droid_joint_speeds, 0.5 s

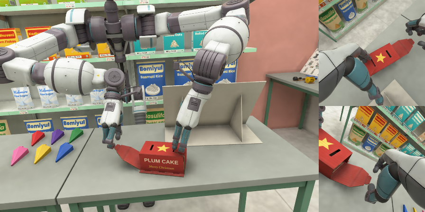R joints 95 27 -101 115 33 -92 103, 618 25 80, 2 -6 -100, 98 -17 3, 25, tips 24 27 133, 25 89 135, 8 54 92. L joints 117 55 -117 94 108 -59 15, 656 281 138, -58 -7 -81, -77 38 51, 119, tips 21 14 152, 30 -130 153, 6 -130 154. Torso joints 502. Base. Camera 1286 174 463, -94 4 -34, 7 100 -6

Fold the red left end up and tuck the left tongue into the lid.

[0.06, 0.17, -0.09, 0.11, -0.15, 0.46, -0.34, 0.82, 0.000, 0.000, 0.000, 0.000, -0.001, 0.002, 0.000, 0.000, 0.002, 0.00, 0.00, 0.00, 0.00, 0.00, 0.00, 0.00, 0.00, 0.000, 0.000, 0.000, 0.000, 0.000, 0.000, 0.000, 0.000, 0.000, 0.001, 0.000, 0.000, 0.000]
